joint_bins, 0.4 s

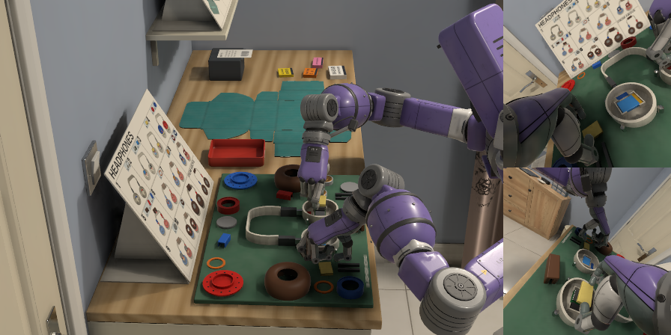R joints 118 39 -69 94 105 -75 -27, 525 -57 48, 0 0 -100, 15 99 0, 22, tips 17 21 106, 17 72 108, 6 45 64, -10 42 58. L joints 115 51 -68 124 59 -96 71, 508 154 32, 0 0 -100, -100 -9 0, 20, tips 16 -23 107, 17 -71 108, 6 -43 74, -10 -40 66. Torso joints 353. Base. Camera 537 1467 988, 8 -87 -48, -100 -8 -3

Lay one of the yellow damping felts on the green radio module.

121 129 125 128 126 133 122 20 128 128 128 128 128 128 128 128 128 128 128 128 126 128 127 128 127 129 128 52 128 128 128 128 128 128 128 128 128 128 128 128 130 128 128 128
